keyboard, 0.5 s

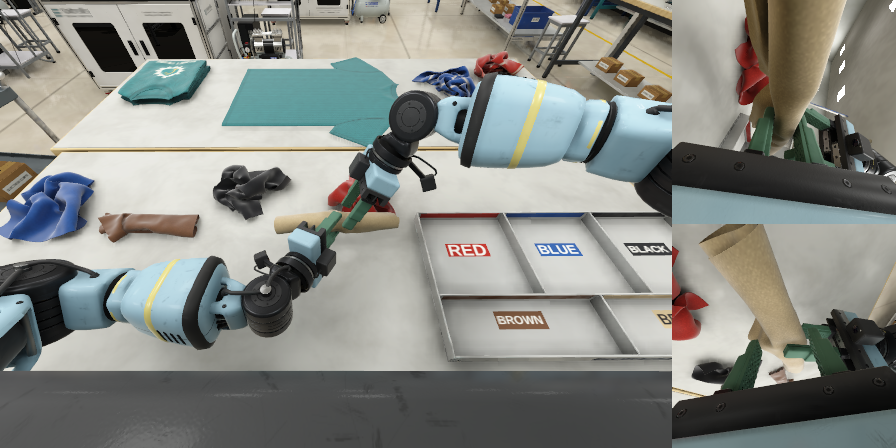R 26 392 336, -47 87 -16, 0 -18 -98, 57. L -2 414 324, 47 16 87, 1 -98 18, 23. Base. Head 0 52. Camera 1360, 0 79 62, 100 0 0

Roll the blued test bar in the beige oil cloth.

R> a7 f15 s3 L> x10
